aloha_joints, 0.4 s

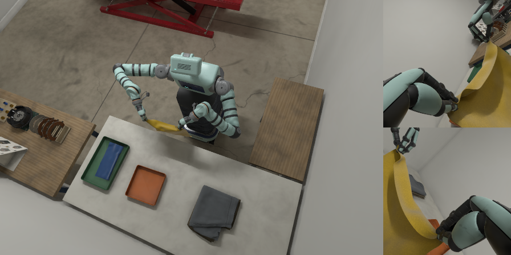R joints 70 92 -29 129 99 -56 47, 489 -180 298, 33 25 -91, 73 55 41, 0, tips 11 31 102, 17 34 102, 4 34 103. L joints 72 46 -16 134 89 -105 72, 469 59 308, 37 -31 -88, -66 57 -48, 0, tips 12 -34 105, 19 -38 104, 5 -40 106. Torso joints 172. Base. Camera 856 421 1580, -30 -21 -93, -35 93 -10
[1.257, 0.795, -0.276, 2.330, 1.557, -1.826, 1.251, 0.00, 0.012, -0.034, 0.105, 0.019, -0.038, 0.104, 0.005, -0.040, 0.106, 1.230, 1.608, -0.514, 2.258, 1.730, -0.972, 0.813, 0.00, 0.011, 0.031, 0.102, 0.017, 0.034, 0.102, 0.004, 0.034, 0.103, 0.172, 0.000, 0.000, 0.000]

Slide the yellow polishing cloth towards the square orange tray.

[1.297, 0.860, -0.232, 2.306, 1.683, -1.824, 1.239, 0.00, 0.015, -0.052, 0.098, 0.016, -0.028, 0.099, 0.004, -0.033, 0.102, 1.306, 1.602, -0.515, 2.310, 1.731, -1.044, 0.939, 0.00, 0.017, 0.057, 0.089, 0.015, 0.018, 0.092, 0.005, 0.027, 0.098, 0.172, 0.000, 0.000, 0.000]
